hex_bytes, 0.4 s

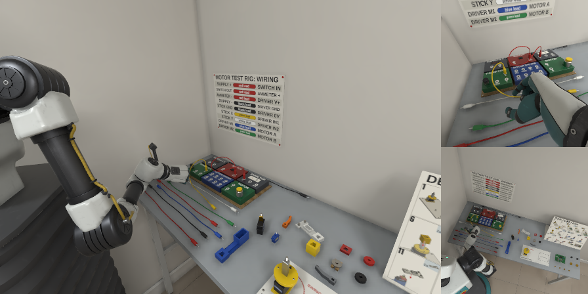R -219 506 838, -13 75 64, 98 0 21, 18, tips 15 24 124, 15 70 125, 6 43 74, -10 40 66, -21 39 60. Base. Camera 580, -3 41 91, 100 7 0

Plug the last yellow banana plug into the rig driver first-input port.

7EC85A724782811873D08800800800800800800800800800800800800800800800800800800
